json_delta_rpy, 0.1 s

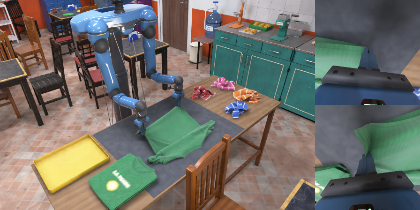R 503 -210 893, 0 0 -100, 0 100 0, 3. L 403 232 877, 0 0 -100, 0 100 0, 3. Base. Camera 1566 -929 1981, -65 52 -56, 65 76 -3

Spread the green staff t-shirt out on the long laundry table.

{"right": {"position": {"x": -16.5, "y": -0.6, "z": 2.2}, "grip": 0.01}, "left": {"position": {"x": -17.1, "y": 1.1, "z": 2.3}, "grip": 0.02}}
